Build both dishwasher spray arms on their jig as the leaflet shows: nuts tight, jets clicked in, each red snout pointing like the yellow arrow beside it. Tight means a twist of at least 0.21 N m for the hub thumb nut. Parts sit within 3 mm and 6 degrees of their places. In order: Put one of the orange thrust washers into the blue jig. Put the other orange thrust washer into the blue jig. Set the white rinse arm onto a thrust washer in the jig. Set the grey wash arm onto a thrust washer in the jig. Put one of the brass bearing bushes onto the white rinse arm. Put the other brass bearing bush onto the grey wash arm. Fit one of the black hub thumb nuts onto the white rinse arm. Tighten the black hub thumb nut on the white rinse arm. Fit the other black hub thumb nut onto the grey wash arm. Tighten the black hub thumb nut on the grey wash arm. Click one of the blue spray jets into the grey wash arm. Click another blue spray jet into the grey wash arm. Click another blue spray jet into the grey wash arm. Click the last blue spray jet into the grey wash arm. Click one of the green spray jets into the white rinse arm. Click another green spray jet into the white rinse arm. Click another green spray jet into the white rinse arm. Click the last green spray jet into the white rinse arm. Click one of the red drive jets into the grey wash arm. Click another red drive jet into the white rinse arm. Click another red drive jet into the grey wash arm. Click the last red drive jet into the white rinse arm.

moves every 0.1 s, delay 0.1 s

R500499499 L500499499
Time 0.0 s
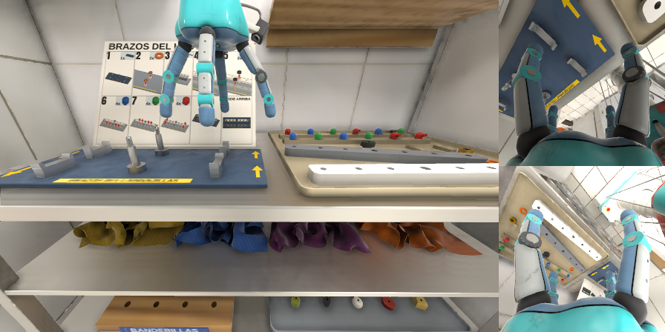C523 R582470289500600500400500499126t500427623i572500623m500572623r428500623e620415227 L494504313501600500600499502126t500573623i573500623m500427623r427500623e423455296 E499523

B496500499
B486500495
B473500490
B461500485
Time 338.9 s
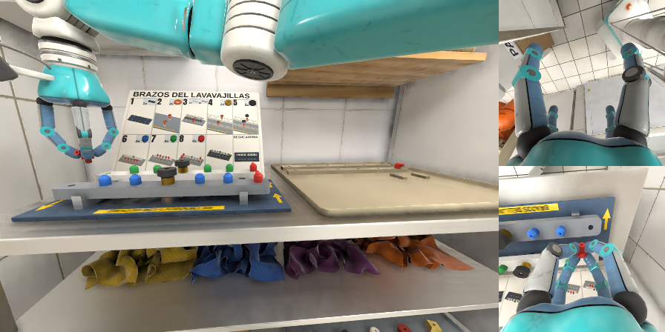C512 R434509322495600503428494569011t500488623i512500623m500512623r488500622e509468314 L403501225500600500582500557126t500573623i573500623m500427623r427500623e380454158 E466512

Rt499515491i479501487m496480488r516501491 B500503516
Rt499515491i479501487m496480488r516501491
Rt499515491i479501487m496480488r516502491
Rt499515491i479501487m496480488r516502491
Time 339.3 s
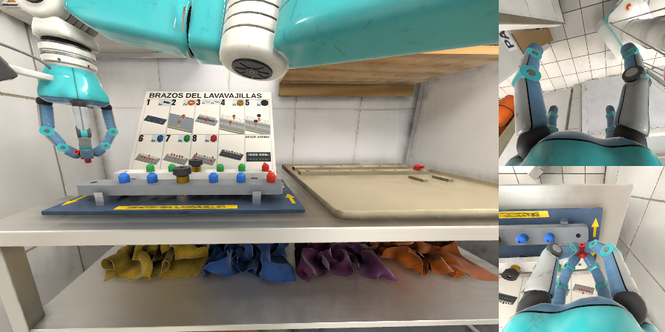C512 R433509323495600503428494569011t500488623i512500623m500512623r488500622e508468314 L403501225500600500583500556126t500573623i573500623m500427623r427500623e381454156 E466512

R501499499t499515491i479501487m496480488r516502491
Rt499515491i479501487m496480488r516502491
Rt499515491i479502487m496480488r516502491
Rt499515491i479502487m496480488r516502491
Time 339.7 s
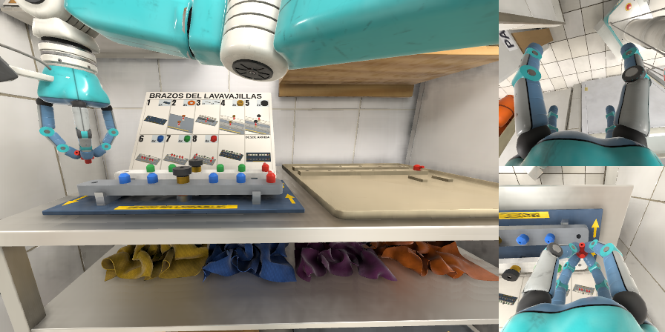C512 R434509323495600503428494569011t500488623i512500623m500512623r488500622e508468314 L403501225500600501583500557126t500573623i573500623m500427623r427500623e381454156 E466512

Rt499515491i479502487m496480488r516502491
Rt499515491i479502487m496480488r516502491
R500499500t499515491i479502487m496480488r516502491 B500500500
R501503499t499515491i479502487m496480488r516502491
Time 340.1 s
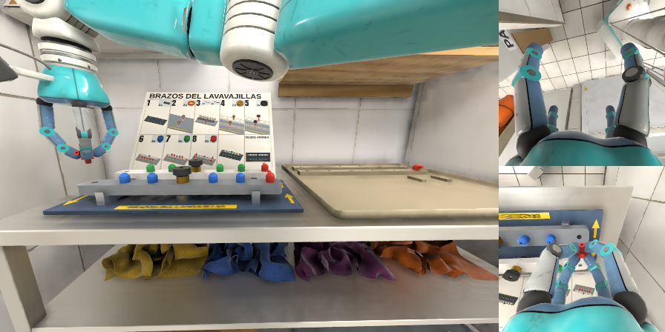C512 R434509323495600503428494569011t500488623i512500623m500512623r488500622e508468314 L403501225500600500583500556126t500573623i573500623m500427623r427500623e381454156 E466512

R502508499t499515491i479502487m496480488r516502491
R502512501501501500500t499515491i479502487m496480488r516502491
R501513501t499515491i480502487m496480488r516502491 L500499500
R502511499t499515491i480502487m496480488r516502491
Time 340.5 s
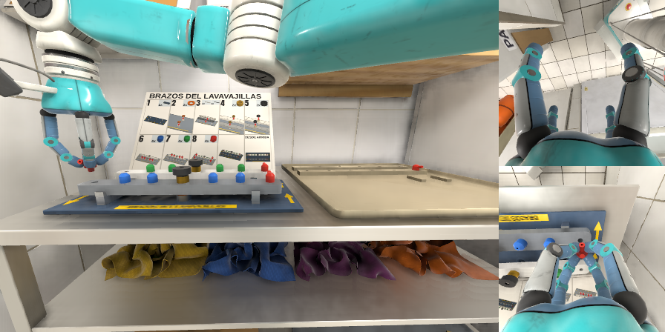C512 R434515323495600504429494570011t500488623i512500623m500512623r488500622e508471315 L403502225500600501583500556126t500573623i573500623m500427623r427500623e381454156 E466512

R502509499t499515491i480502487m496480488r516502491
R501509500t499515491i480502487m496480488r516502491
R500506500t499515491i480502488m496480488r516502491
R500502499t499515491i480502488m495480488r516502491
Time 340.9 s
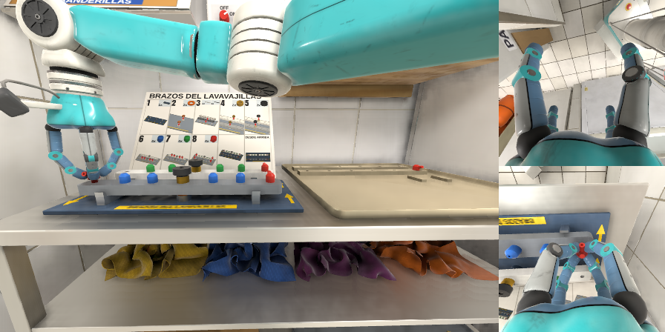C512 R434519323495600504429493570011t500488623i512500623m500512623r488500622e509474316 L403502225500600501583500556126t500573623i573500623m500427623r427500623e381454156 E466512

Rt499515491i480502488m495480488r516502491
Rt499515491i480502488m495480488r516502491
Rt499515491i480502488m495480488r516502491
R501499499t499515491i480502488m495480488r516502491
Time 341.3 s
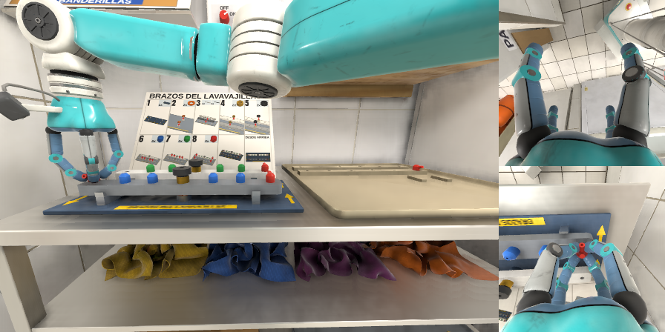C512 R434519323495600504429493570011t500488623i512500623m500512623r488500622e509474316 L403502225500600501583500557126t500573623i573500623m500427623r427500623e381454156 E466512

R501502499t499515491i480502488m495480488r516502491
R500505500t499515491i480502488m495480488r516502491
R500504500t499515491i480502488m495480488r516502491
Rt499511494i485501492m498484492r512502494
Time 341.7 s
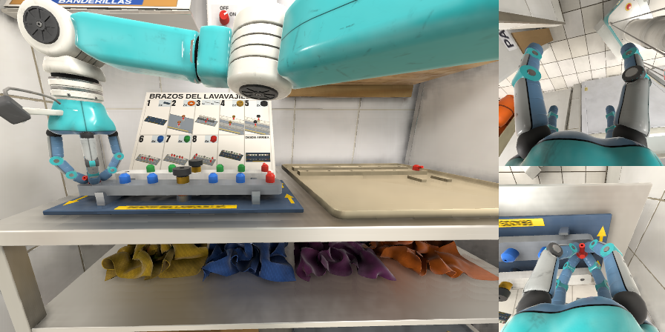C512 R434520323495600504429493570011t500489623i512500623m500513623r488500622e509475316 L403502225500600501582500557126t500573623i573500623m500427623r427500623e381454156 E466512

R500501499t500504498i495501497m499494497r504501498
R500498499t500499500i501500500m500501500r499500500
R500497499t500498500i501500500m500501500r499500500
R501496499r499500500
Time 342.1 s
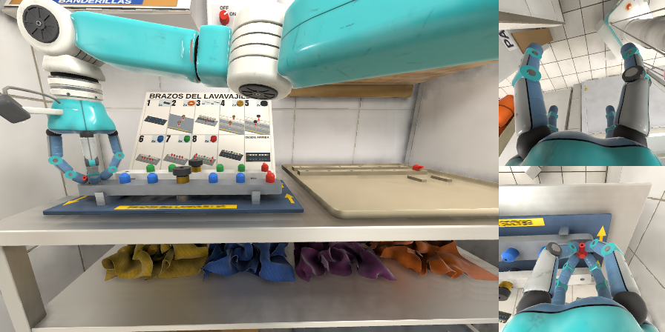C512 R434520323495600504429493570014t500487623i514500623m500514623r486500623e509475316 L403502225500600501583500557126t500573623i573500623m500427623r427500623e381454156 E466512

R501495499
R500494499
R500494499
R501496499t500501499i499500499
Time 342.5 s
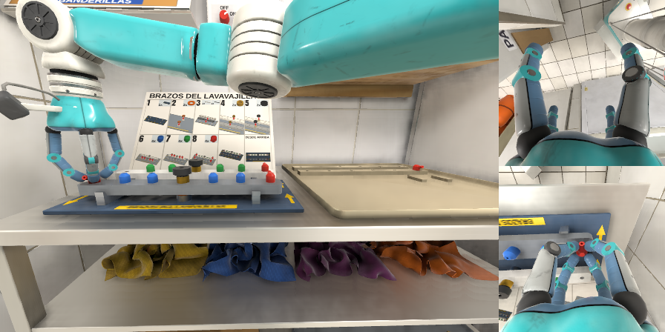C512 R434519323495600504429493570016t500485624i514500624m500515623r485500623e509474316 L403502225500600501583500557126t500573623i573500623m500427623r427500623e381454156 E466512

hold
Rt500502500r501500500
R501497500t500496500i505500500m500504500r497500500
R501490500t500489500i512500500m500510500r491500500
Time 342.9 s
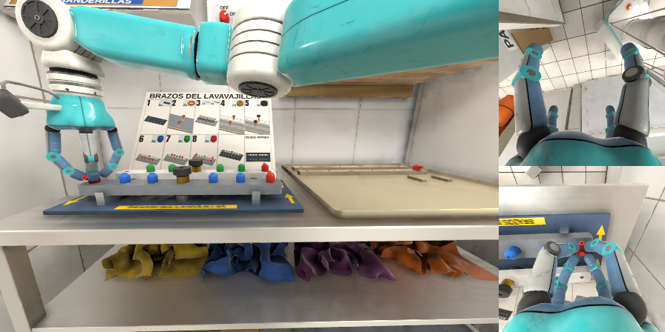C512 R434519323495600504429493570016t500486623i515500623m500515623r485500623e509474316 L403502225500600501583500557126t500573623i573500623m500427623r427500623e381454156 E466512

R502483500t500489500i511500500
R509480501499500501500t500494500i507500500
R519480504497500502500i502500500r496500500
R533485509496500503500
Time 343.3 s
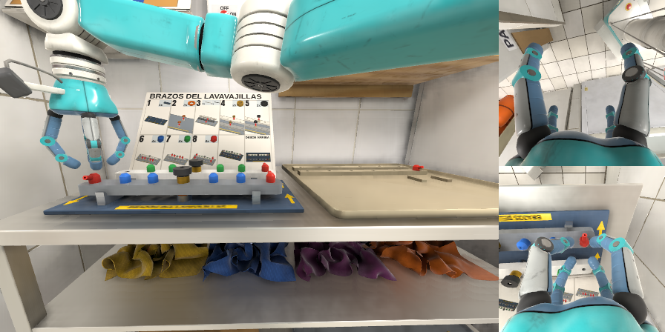C512 R438511324493600502429494570035t500476623i525500623m500524623r477500623e513471320 L403502225500600501583500556126t500573623i573500623m500427623r427500623e381454156 E466512

R544490512495499505500e550503536
R551496513496499505500e558507535
R553499513497499505500e557513528
R552501513498499504500e558512522
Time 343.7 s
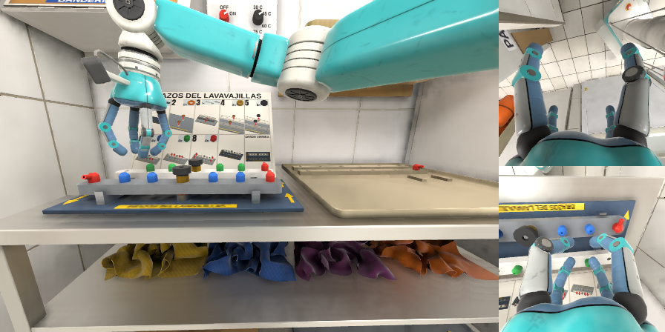C512 R456509329487599497429492570035t500476623i524500623m500524623r476500623e530472331 L403501225500600500583500557126t500573623i573500623m500427623r427500623e381454156 E466512

R552501514500498504500e556509516
R552502513502498502500e554507511
R552500513504498501500
R553502511505498500500
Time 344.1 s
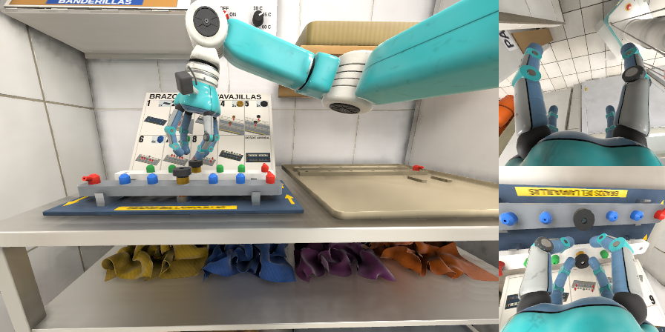C512 R479511335481598498427487568035t500476623i524500623m500524623r476500623e555477339 L403502225500600501583500557126t500573623i573500623m500427623r427500623e381454156 E466512

R552501511507498499500
R552502511509498498500
R551501511509498498500
R552502512510498497500
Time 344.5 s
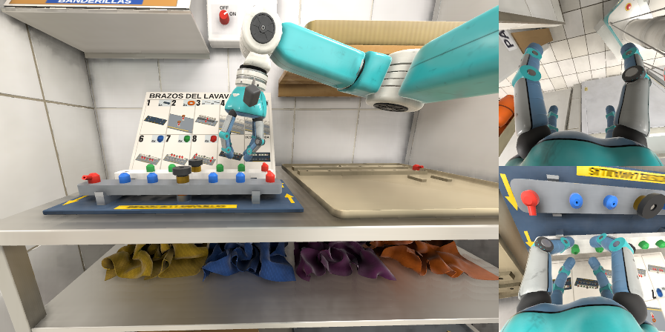C512 R505512341483598511425480563035t500476623i524500623m500524623r476500623e584476337 L403501225500600501582500557126t500573623i573500623m500427623r427500623e381454156 E466512

R551503514511498496500
R549505517512499495500
R548506520513499495500
R548508521512499495500
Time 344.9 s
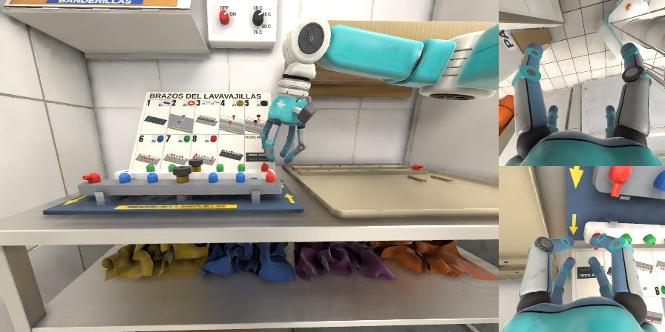C512 R526515349488595528422474557035t500476623i524500623m500524623r476500623e605471329 L403501225500600501583500557126t500573623i573500623m500427623r427500623e381454156 E466512

R546510521510500495500
R543511520506499496500
R538511518502499496500
R529508513498499497500
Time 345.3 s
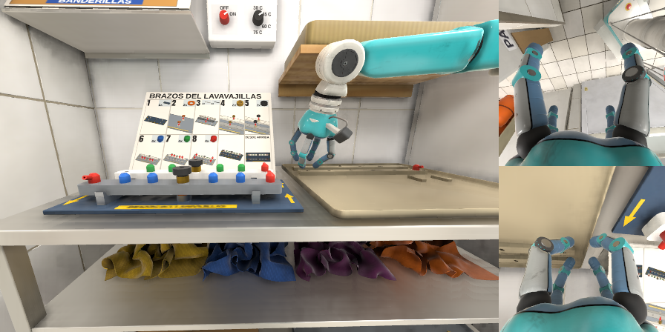C512 R545520358494593537419474553035t500476623i524500623m500524623r476500623e618465318 L403501225500600501583500557126t500573623i573500623m500427623r427500623e381454156 E466512

R519505507497500499500
R509502503498500500500
hold
hold
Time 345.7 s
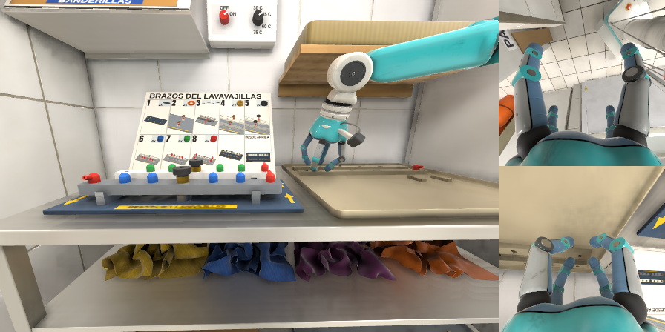C512 R550522360495594534419476553035t500476623i524500623m500524623r476500623e620463315 L403501225500600501583500557126t500573623i573500623m500427623r427500623e381454156 E466512

hold
B500500495
B500500481
R502498499 B500500464
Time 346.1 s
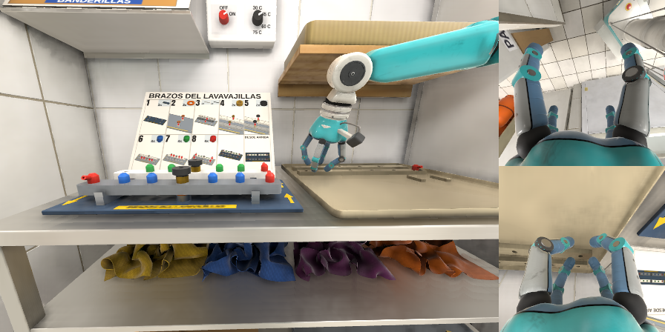C512 R550522360495594534419476554035t500476623i524500623m500524623r476500623e620463315 L403501225500600501582500557126t500573623i573500623m500427623r427500623e381454156 E466512

L501498500 B500499454
R501499500 B500498457
B500497469
B501496486
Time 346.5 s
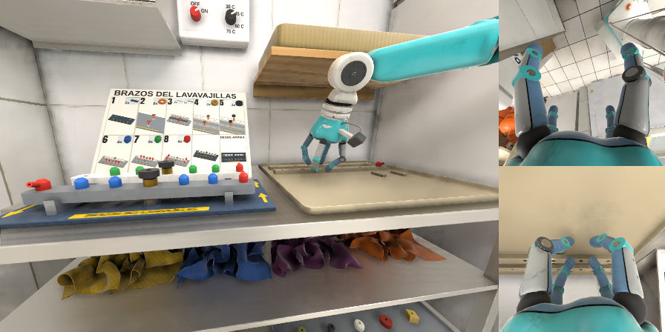C512 R551522360494594534419476553035t500476623i524500623m500524623r476500623e620462314 L403501226500600500583500556126t500573623i573500623m500427623r427500623e381454156 E466512

R499498499
L501498498
L501498498
hold
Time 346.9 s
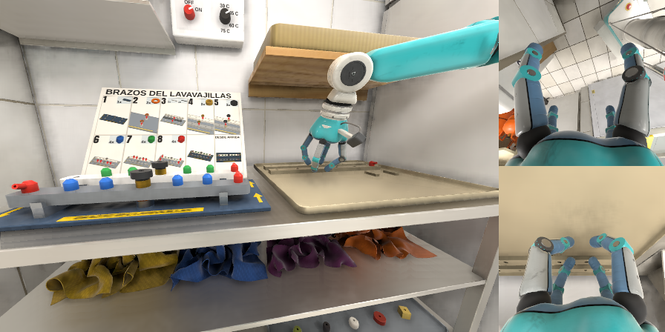C512 R550522360495594534419476554035t500476623i524500623m500524623r476500623e620463315 L403501225500600501583500557126t500573623i573500623m500427623r427500623e381454156 E466512

hold
R507499503 B500500500
R515498507501500500500
R526497512502500501500
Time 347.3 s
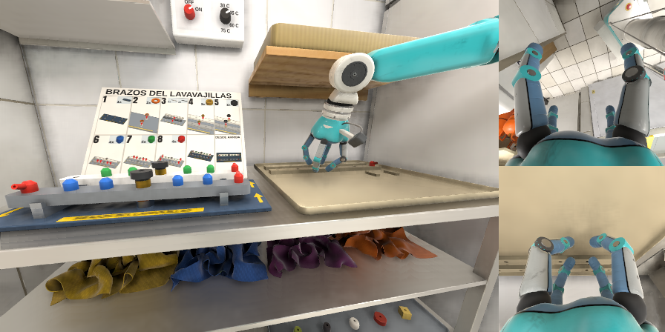C512 R553522361495594534419476553035t500476623i524500623m500524623r476500623e621461313 L403501225500600501583500557126t500573623i573500623m500427623r427500623e381454156 E466512

R535496516503499502500
R542495519503499502500
R547496521503500501500
R548497522503500501500
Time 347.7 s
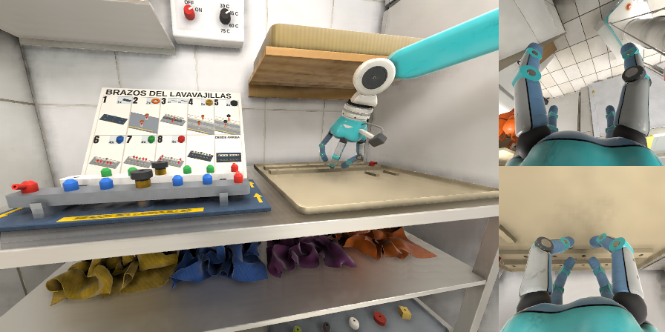C512 R571521370492592538419472552035t500476623i524500623m500524623r476500623e626450302 L403501225500600501582500557126t500573623i573500623m500427623r427500623e381454156 E466512

R547497522504500502500
R548498522505500502500
R548498523505499502500
R545497526505499502500
